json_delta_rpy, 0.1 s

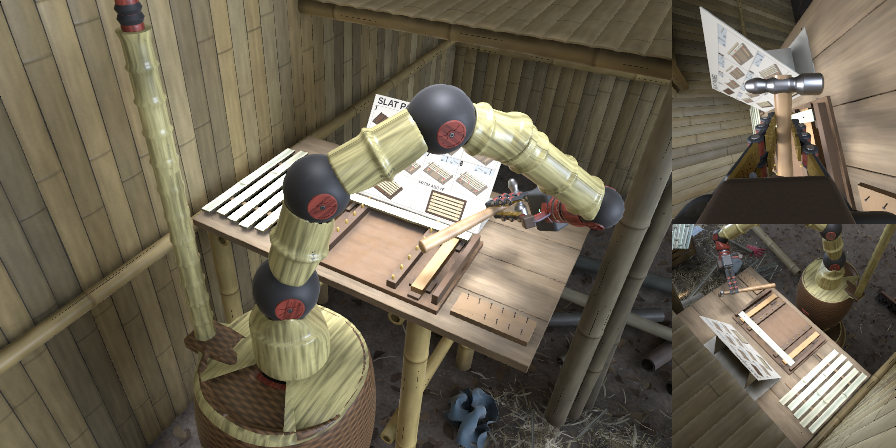R 564 -240 956, 38 76 -52, -15 -51 -85, 22. Base. Camera -522 -485 1713, 66 44 -61, 54 -84 -2

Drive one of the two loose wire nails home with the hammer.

{"arm": {"position": {"x": 4.5, "y": -10.6, "z": -3.1}, "rotation": {"roll": -3.0, "pitch": 1.7, "yaw": 1.7}, "grip": 0.01}}
